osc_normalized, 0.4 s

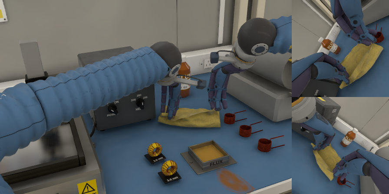R 780 -140 72, -5 18 -98, 98 -15 -8, 0, tips 15 40 143, 23 47 143, 6 44 143, -10 42 138. L 856 -29 41, 12 3 -99, -83 55 -8, 0, tips 15 -28 145, 23 -40 141, 7 -39 140, -10 -42 137. Camera 144 291 463, 86 -29 -43, -35 -94 -5

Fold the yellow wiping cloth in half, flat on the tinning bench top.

[0.080, -0.060, 0.003, 0.001, 0.001, -0.067, 1.00, 0.000, 0.000, 0.000, 0.000, 0.000, 0.000, 0.000, 0.000, 0.000, 0.000, 0.000, 0.000, 0.050, -0.045, 0.005, 0.001, -0.021, 0.000, 1.00, 0.000, 0.000, 0.000, 0.000, 0.000, 0.000, 0.000, 0.000, 0.000, 0.000, 0.000, 0.000]
